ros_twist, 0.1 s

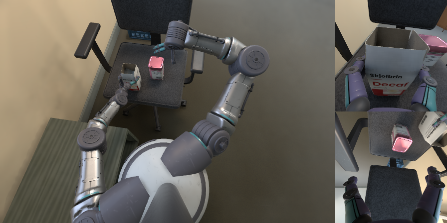R 385 -310 350, 51 -23 -83, 42 91 0, 83, tips 0 -60 89, 8 60 91, -8 59 90. L 500 -139 168, 69 -66 -28, -69 -73 2, 76, tips 0 48 95, 8 -39 98, -8 -39 98. Camera 25 -34 814, 29 -22 -93, -60 -80 0

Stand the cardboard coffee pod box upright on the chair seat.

right_twist: {linear: {x: 0.000, y: 0.000, z: 0.000}, angular: {x: 0.00, y: 0.00, z: 0.00}}
right_gripper: {position: 0.083}
right_thumb: {thumb_x: 0.000, thumb_y: 0.000, thumb_z: 0.000}
right_index: {index_x: 0.000, index_y: 0.000, index_z: 0.000}
right_middle: {middle_x: 0.000, middle_y: 0.000, middle_z: 0.000}
left_twist: {linear: {x: -0.002, y: -0.004, z: -0.001}, angular: {x: 0.00, y: 0.00, z: 0.00}}
left_gripper: {position: 0.076}
left_thumb: {thumb_x: 0.000, thumb_y: 0.036, thumb_z: -0.011}
left_index: {index_x: 0.000, index_y: -0.050, index_z: -0.005}
left_middle: {middle_x: 0.000, middle_y: -0.045, middle_z: -0.005}
